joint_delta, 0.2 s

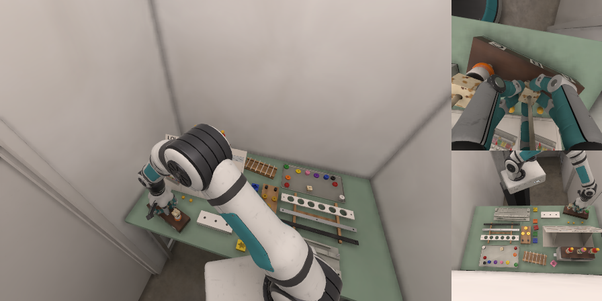R joints -44 44 97 0 37 25, 465 394 78, 2 1 -100, 94 33 2, 22, tips 0 -18 146, 19 -6 147, 13 17 147, -11 15 146, -19 -6 147. Torso joints 780. Base. Camera 22 179 877, 69 -10 -72, -14 -99 0

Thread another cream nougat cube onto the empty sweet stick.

R500503499500498500485t501507497i484509490m489484490r510491493l513505493 B500500500
